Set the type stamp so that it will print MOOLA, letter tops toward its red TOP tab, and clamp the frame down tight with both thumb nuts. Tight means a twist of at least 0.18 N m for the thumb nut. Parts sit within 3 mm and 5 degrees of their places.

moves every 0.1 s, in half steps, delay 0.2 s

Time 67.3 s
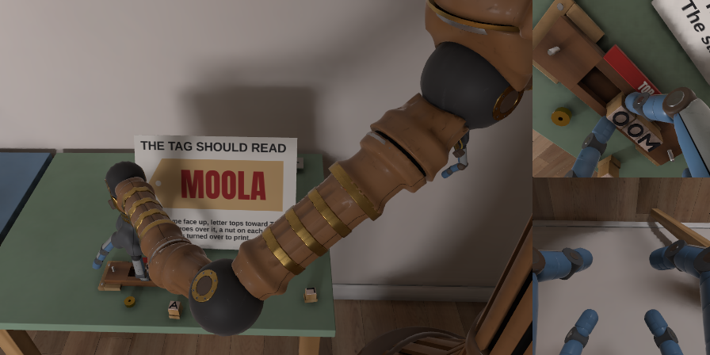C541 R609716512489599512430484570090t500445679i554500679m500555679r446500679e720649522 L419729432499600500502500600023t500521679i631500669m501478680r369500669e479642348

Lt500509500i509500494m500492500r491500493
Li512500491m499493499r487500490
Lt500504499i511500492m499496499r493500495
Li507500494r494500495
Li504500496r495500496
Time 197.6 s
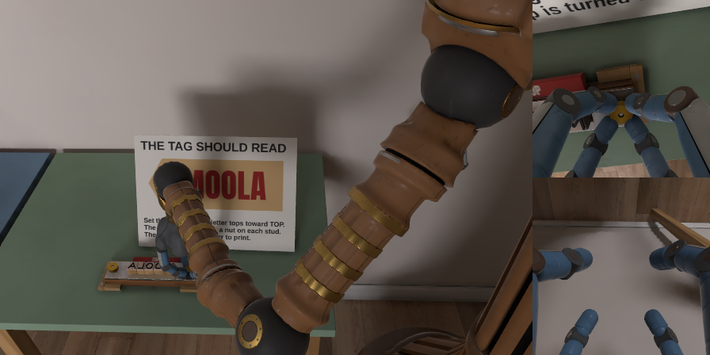C541 R609716512489599512430484570090t500445679i554500679m500555679r446500679e720649522 L444729431499600500596501527019t500519678i520499678m500481678r481500678e493651339

L502496500502604498500e454438490
L502498500502604500500
L502496498500604500500
L502496498500604500500e458440503
L502496500500602498500
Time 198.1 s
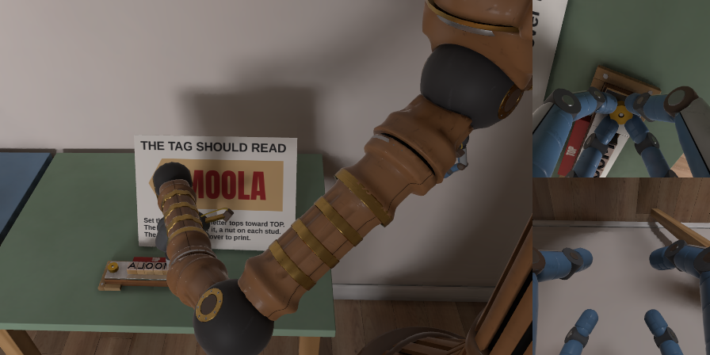C541 R609716512489599512430484570090t500445679i554500679m500555679r446500679e720649522 L444729431499600500573500432019t500519678i519499678m499481678r481500678e481635336

L502496500500600498500
L502496498500600500500e467448510
L504496497500600500500
L502496500500600500500
L502496500500600500500i485503492m502513493e473452517
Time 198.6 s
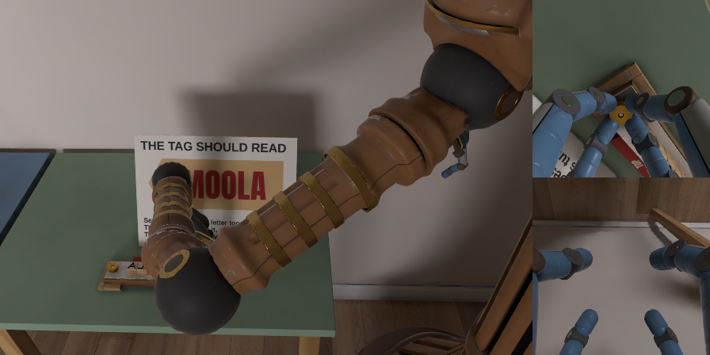C541 R609716512489599512430484570090t500445679i554500679m500555679r446500679e720649522 L444729431500600500484500401019t500519678i519499678m499481678r481501678e471619338

L502496498500600500500
L502496498500600498500
L502496498500598498500e476454523
L502496498500596500500i486505492m504513493r514496492
L502496500500596500500
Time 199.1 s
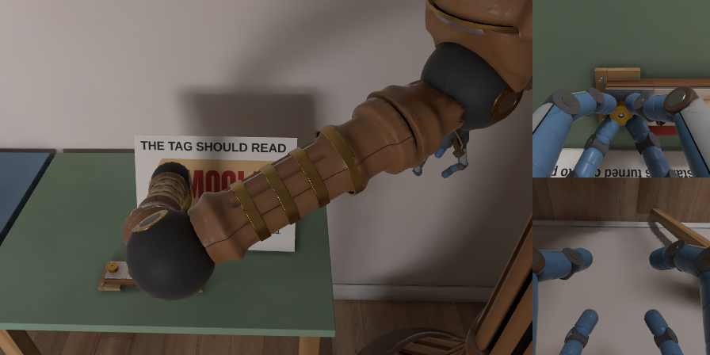C541 R609716512489599512430484570090t500445679i554500679m500555679r446500679e720649522 L444729431501600500414501448019t500519678i519497678m497481678r481502678e464606343

L502496500500596500500i487508493m507513493r515493492
L504496497500592500500i486511492m510513493r514491492e484466523
L504496497500586500500i485513492m511513493r513489493
L502496498500576500500i486514492m512512493r513488493
L502498500500564500500
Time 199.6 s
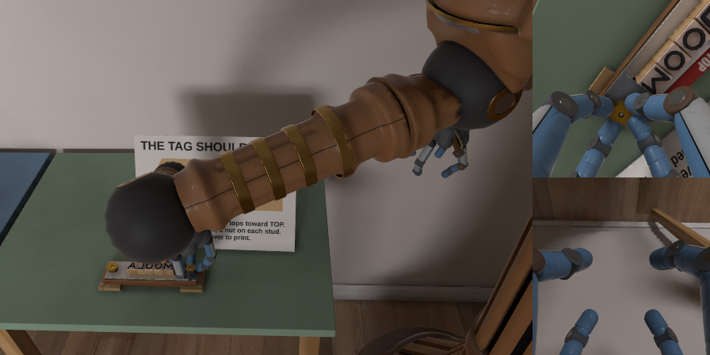C541 R609716512489599512430484570090t500445679i554500679m500555679r446500679e720649522 L444729431500600500409501540019t500520678i519498678m498481678r481503678e460597348

L502498500500550500500e492482514
L502496500500536500500
L502496500500522500500
hold
hold
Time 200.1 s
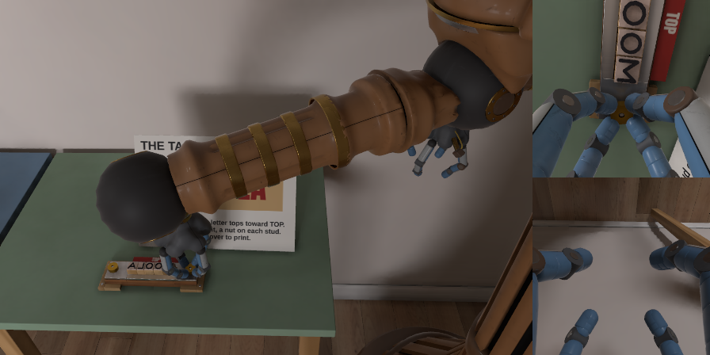C541 R609716512489599512430484570090t500445679i554500679m500555679r446500679e720649522 L444729431500600500428501569019t500520678i519499678m498481678r481503678e458593351

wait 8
Lt499493496i491504495m504509496r510496495
Lt500498499i497502499m502503499r503498499
Lt500501500i501500500m500499500r499500500
L504496497t500502500i501501500m501499500r499499500
Lt500502500i502501500m501498500r498499500
Lm501499499
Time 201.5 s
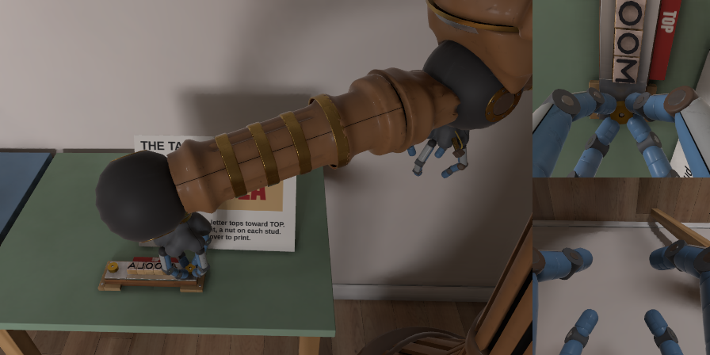C541 R609716512489599512430484570090t500445679i554500679m500555679r446500679e720649522 L444728431500600500428501569022t500521679i520498679m497479678r479504679e458593351

hold
hold
L502494500
L502474500t500505500i506500500m500494501r494499500
L506450499501500504500t500512500i512501500m501488501r488498500
L519430491505500517500t500517500i518501500m502482501r483498500
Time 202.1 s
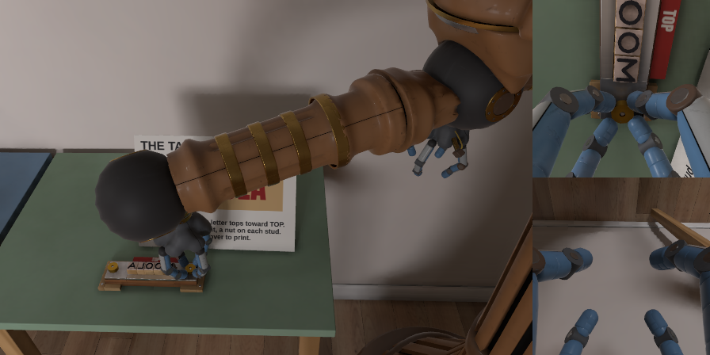C541 R609716512489599512430484570090t500445679i554500679m500555679r446500679e720649522 L444727431500600500428501570025t500523679i522499678m498478677r478503679e458591350

L535414480511502528500t500519500i520501501m502480501r481498500
L554404470511500530500t500519500i520500500m501480500r480499500
L565404464508500525500t500518500i520500500m500480500r480499500
L561418465505500515500t500518500i520500500m500480500r480500500
L554436470501500508500t500518500i520500500m500480500r481500500
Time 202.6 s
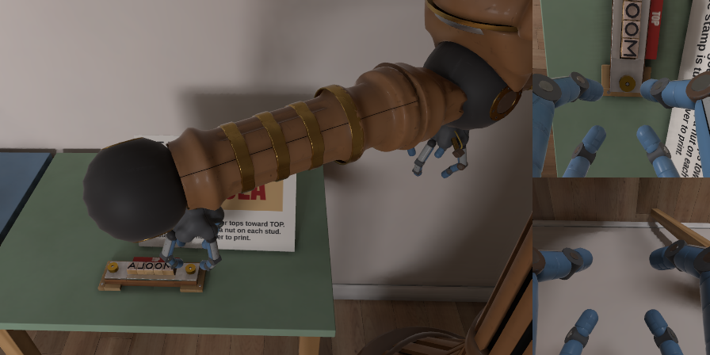C541 R609716511489599512430484570090t500445679i554500679m500555679r446500679e720649522 L454703425478597507431479569080t500551679i548500678m500451678r451500679e465576334

L543462478501500506500t500514500i515500500m500485500r485500500
L529484483501500506500
L516496489
hold
L504500499
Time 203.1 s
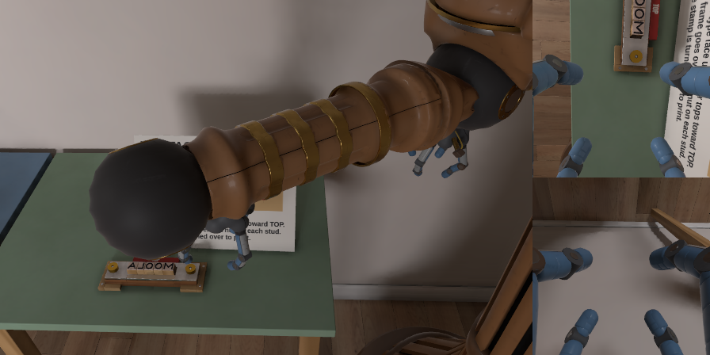C541 R609716512489599512430484570090t500445679i554500679m500555679r446500679e720649522 L463693419472596509433474569119t500570679i569500679m500431679r431500679e470571325

hold
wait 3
L502500498
hold
hold
L504498499
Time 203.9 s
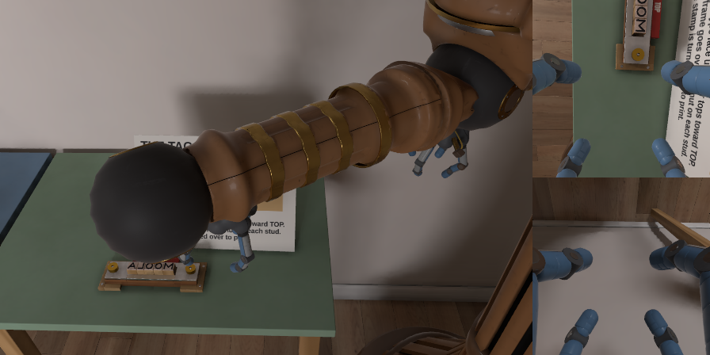C541 R609716512489599512430484570090t500445679i554500679m500555679r446500679e720649522 L463694419472596509432474569119t500570679i569500679m500431678r431500679e470572325

hold
hold
hold
hold
hold
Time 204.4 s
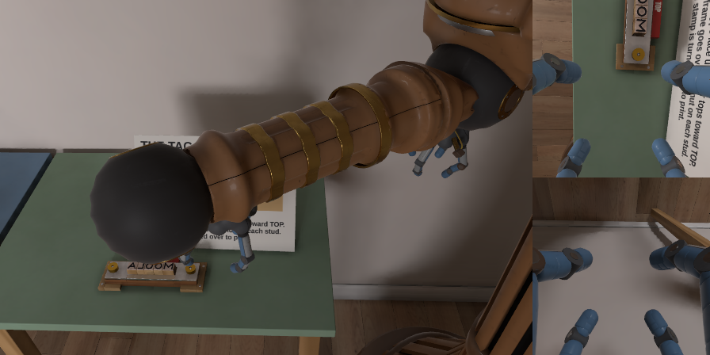C541 R609716512489599512430484570090t500445679i554500679m500555679r446500679e720649522 L463694419472596509432474569119t500570679i569500679m500431678r431500679e470572325

hold
hold
hold
hold
hold
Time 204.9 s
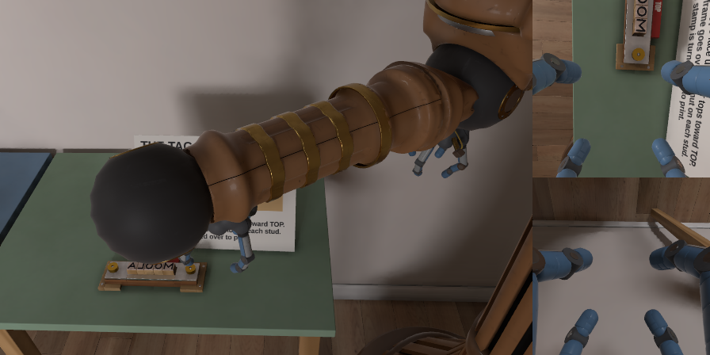C541 R609716512489599512430484570090t500445679i554500679m500555679r446500679e720649522 L463694419472596509432474569119t500570679i569500679m500431678r431500679e470572325

done
